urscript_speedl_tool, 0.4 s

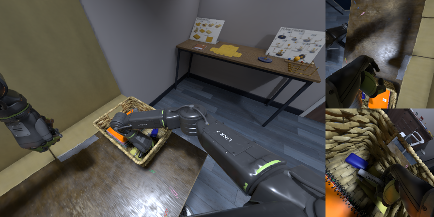R -96 593 284, -12 99 4, 94 12 -31, 3, tips 17 33 106, 18 58 107, 6 45 62, -10 43 56, -22 42 51. L -374 346 217, -10 81 58, -14 -59 80, 11, tips 18 -29 107, 18 -66 108, 7 -44 74, -10 -41 66, -21 -40 59. Base. Head -8 46. Camera 1349, 0 72 69, 100 0 0

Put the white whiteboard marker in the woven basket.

speedl(in_tool([-0.004, -0.020, -0.077, 0.00, 0.00, 0.00]), a=5) # right
rq_move(234) # right
set_thumb([0.000, -0.019, 0.006]) # right
set_index([-0.003, 0.023, 0.007]) # right
set_middle([0.000, 0.000, 0.000]) # right
set_ring([0.000, 0.000, 0.000]) # right
set_little([0.000, 0.000, 0.000]) # right
speedl(in_tool([0.000, 0.000, 0.000, 0.00, 0.00, 0.00]), a=5) # left
rq_move(227) # left
set_thumb([0.000, 0.000, 0.000]) # left
set_index([0.000, 0.000, 0.000]) # left
set_middle([0.000, 0.000, 0.000]) # left
set_ring([0.000, 0.000, 0.000]) # left
set_little([0.000, 0.000, 0.000]) # left
set_base([0.000, 0.000, 0.000])
set_head([0.00, 0.00])
